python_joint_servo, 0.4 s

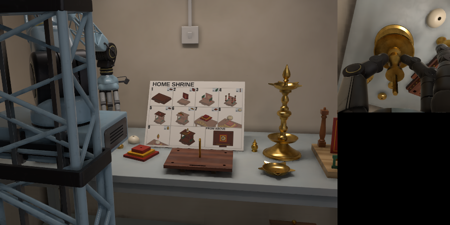R joints -42 55 -39 87 40 52 140, 782 220 122, 0 -1 -100, -87 -50 0, 25, tips 0 -23 175, 30 99 175, 0 25 178, -30 99 175. Torso joints 554. Camera -702 -481 521, 93 26 -25, 26 -96 -2
arm.servo_j([-0.734, 0.963, -0.686, 1.521, 0.699, 0.914, 2.441])
arm.gripper.move(0.025)
arm.move_thumb(0.000, -0.023, 0.175)
arm.move_index(0.030, 0.099, 0.175)
arm.move_middle(0.000, 0.025, 0.178)
arm.move_ring(-0.030, 0.099, 0.175)
torso.move(0.554)

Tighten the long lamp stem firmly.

arm.servo_j([-0.734, 0.964, -0.679, 1.523, 0.711, 0.913, 2.448])
arm.gripper.move(0.028)
arm.move_thumb(0.000, -0.025, 0.175)
arm.move_middle(0.000, 0.027, 0.178)
